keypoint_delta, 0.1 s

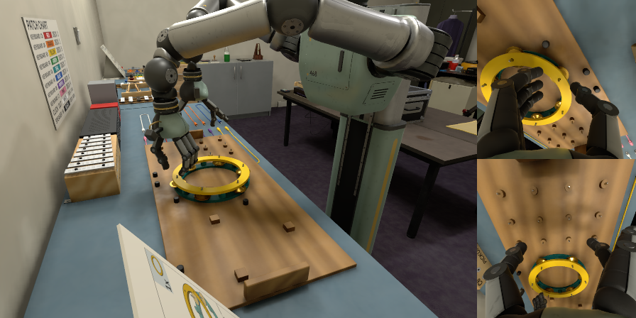R -145 302 904, 0 100 0, 93 0 35, 100, tips 0 -60 145, 23 100 131, 0 58 147, -23 103 129. L -168 335 662, 5 100 -1, -94 5 34, 44, tips 0 32 145, 23 -30 147, 0 -30 147, -23 -30 147. Base. Camera 1239, 0 43 90, 100 0 0

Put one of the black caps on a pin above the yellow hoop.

R500500500496500499504500502t500500500i500503497m500500500r500500500 L505496472503499504490501494t500500500i500500500m500500500r500500500 B500500500
